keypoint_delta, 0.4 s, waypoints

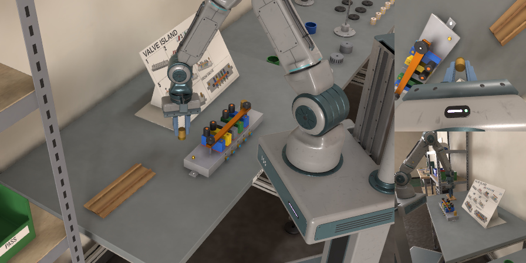R -47 1043 1342, 0 100 1, -98 0 -20, 23. Base. Camera 1148, 0 62 79, 100 0 0

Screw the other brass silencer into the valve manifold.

R528501464470500505530500490 B500500500
